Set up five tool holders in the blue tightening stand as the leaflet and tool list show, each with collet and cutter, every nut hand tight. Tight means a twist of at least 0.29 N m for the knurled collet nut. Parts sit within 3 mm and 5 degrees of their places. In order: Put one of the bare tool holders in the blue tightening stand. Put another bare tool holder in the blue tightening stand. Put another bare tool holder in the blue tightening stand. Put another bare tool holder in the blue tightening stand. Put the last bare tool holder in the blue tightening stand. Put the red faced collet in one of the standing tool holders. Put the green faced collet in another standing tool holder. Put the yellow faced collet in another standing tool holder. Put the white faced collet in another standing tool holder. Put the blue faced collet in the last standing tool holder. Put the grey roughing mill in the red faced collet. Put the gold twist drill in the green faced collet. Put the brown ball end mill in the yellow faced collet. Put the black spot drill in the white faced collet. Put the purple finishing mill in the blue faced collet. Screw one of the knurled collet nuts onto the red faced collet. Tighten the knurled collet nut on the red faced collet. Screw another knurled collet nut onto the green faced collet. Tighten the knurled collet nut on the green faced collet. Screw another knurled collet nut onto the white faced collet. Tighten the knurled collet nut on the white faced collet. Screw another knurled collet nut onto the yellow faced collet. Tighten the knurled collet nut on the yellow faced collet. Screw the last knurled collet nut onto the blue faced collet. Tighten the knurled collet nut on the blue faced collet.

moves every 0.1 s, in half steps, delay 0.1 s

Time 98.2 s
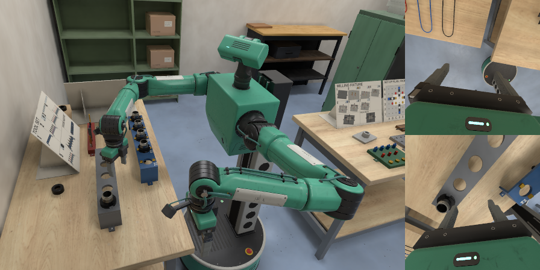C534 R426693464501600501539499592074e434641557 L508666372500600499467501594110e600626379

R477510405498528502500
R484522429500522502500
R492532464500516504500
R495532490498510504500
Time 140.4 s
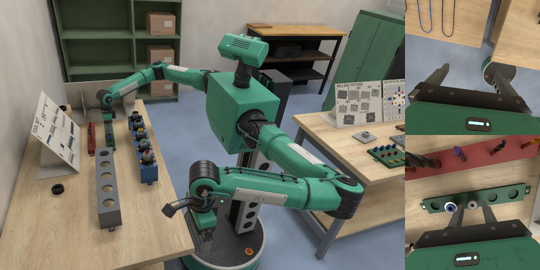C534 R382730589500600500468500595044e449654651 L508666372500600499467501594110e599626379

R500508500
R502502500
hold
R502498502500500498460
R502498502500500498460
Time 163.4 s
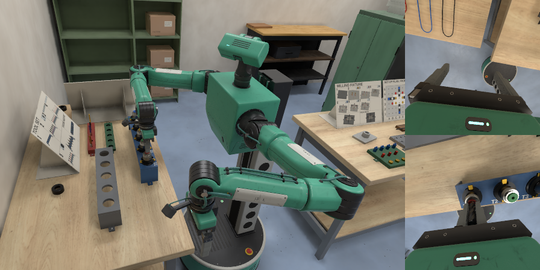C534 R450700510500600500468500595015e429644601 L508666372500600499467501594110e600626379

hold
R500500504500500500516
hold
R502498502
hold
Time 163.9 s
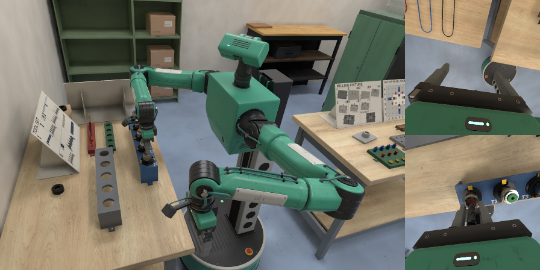C534 R450700510500600500468500595031e429644601 L508666372500600499467501594110e599625379

R502496502
R502482502
R502464504
R502434504
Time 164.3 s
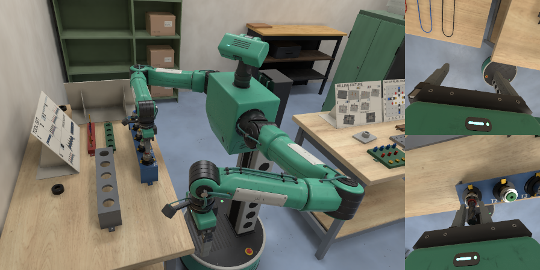C534 R450698510500600500468500595031e429644601 L508666372500600499467501594110e599626379

R498412506
R483412519500504502500
R464428536500506500492
R445464557500508500500
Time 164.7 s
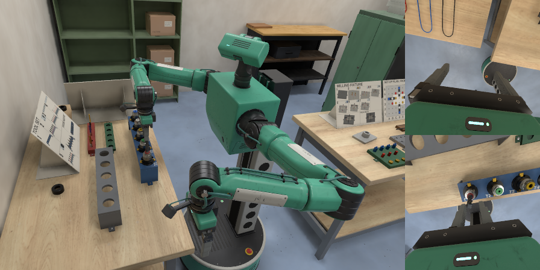C534 R447681512499600500470500595031e429635602 L508666372500600499467501594110e599626379

R430498573500508500500
R424516576500508500500e518510579
R424516576500508500500
R424514574500508500500
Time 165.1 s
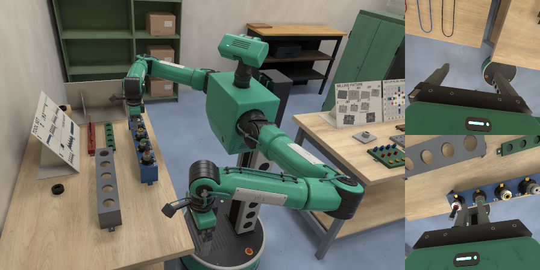C534 R432680527500600499476501597023e432635618 L507666372500600499467501594110e599626379

R424516574502508500500
R424516576502508502500
R424516576500510502500
R424516576500510500500
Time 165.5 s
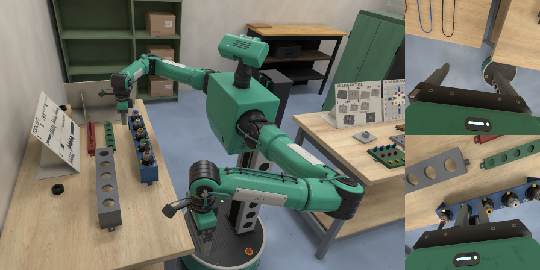C534 R415684543500600500482500598023e437638632 L508666372500600499467501594110e600626379

R422516576500508500500e518502535
R422516576500508502500
R424514574500508502500
R424514574500508500500
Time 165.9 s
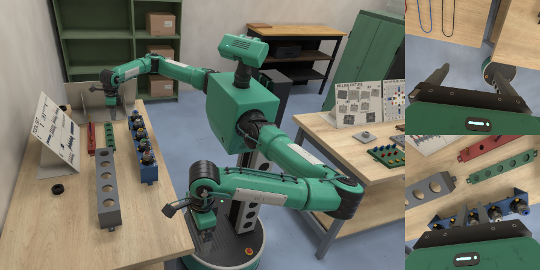C534 R398687559500600500488500599023e442640641 L508666372500600499467501594110e600626379

R424514576500508500500
R424516576500508502500
R424518574500508502500
R424516574500510502500
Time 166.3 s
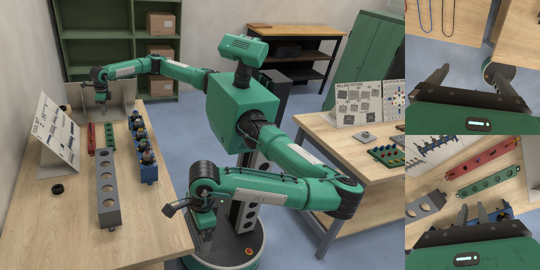C534 R382691575500600499494501600023e444642645 L508666372500600499467501594110e600626379

R424514574502510502500
R424516574502508500500
R424518574500508500500
R422518572500508502500e482500469
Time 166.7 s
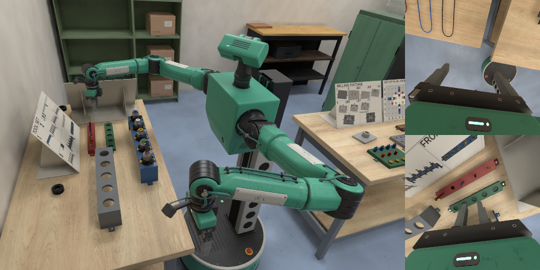C534 R365695591501600500501500600023e443643643 L508666372500600499467501594110e600626379

R424522570500508502500
R439540557500508502500
R456560544502508502500
R475558525
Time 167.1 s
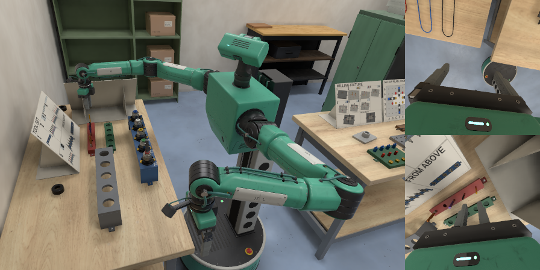C534 R351702605500600499507501600023e439645637 L508666372500600499467501594110e600626379

R492542508500502502500
R500526500500502502500
R502514500
R502508498
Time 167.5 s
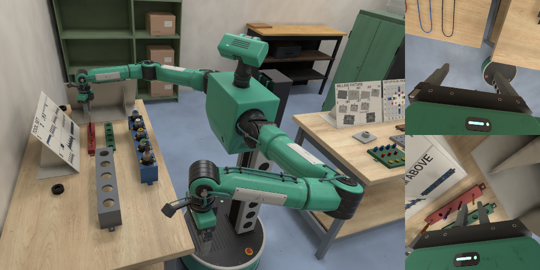C534 R348710607500600499509501600023e438649634 L508666372500600499467501594110e600626379

hold
R502500500
hold
hold
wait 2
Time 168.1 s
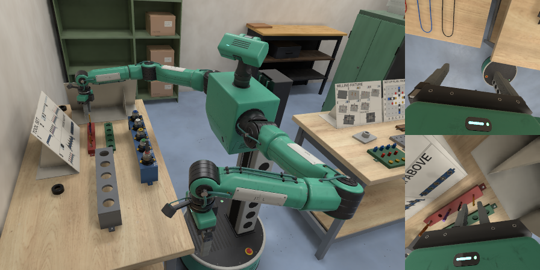C534 R348711607500600500509500600023e438650634 L508666372500600499467501594110e600626379

hold
hold
R502498500
R502498498
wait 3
R506506504
R510518508500500498500
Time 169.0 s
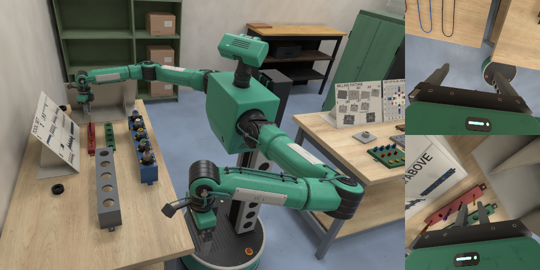C534 R348711607500600500509500600023e438650633 L508666372500600499467501594110e600626379

R508540506
R504554502
R502554500
R502544500
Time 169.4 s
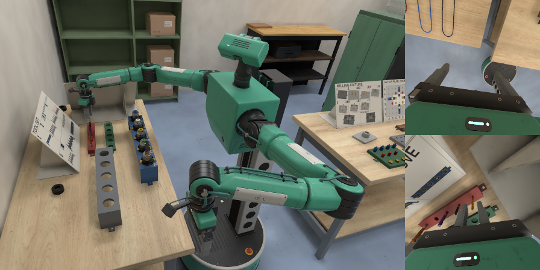C534 R349719608501600500509500600023e438653633 L508666372500600499467501594110e600626379

R504530500
R502516502
R502506502
hold
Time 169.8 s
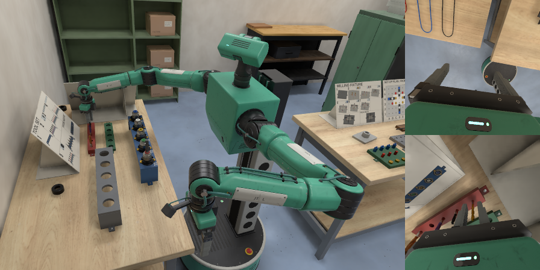C534 R349727608500600500509500600023e438656632 L508666372500600499467501594110e600626379

hold
R502498502500500500476
hold
hold
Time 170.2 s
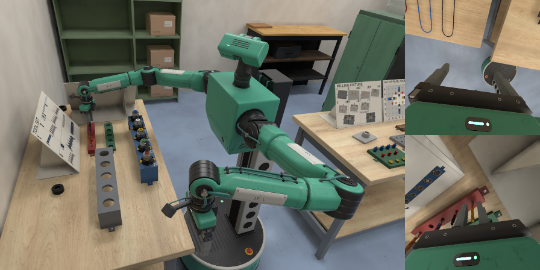C534 R349727608500600500509500600011e438656632 L508666372500600499467501594110e600626379

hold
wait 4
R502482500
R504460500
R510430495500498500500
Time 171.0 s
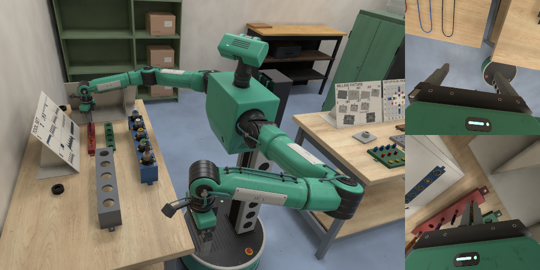C534 R349726608501600500509500600005e438656632 L507666372500600499467501594110e600626379

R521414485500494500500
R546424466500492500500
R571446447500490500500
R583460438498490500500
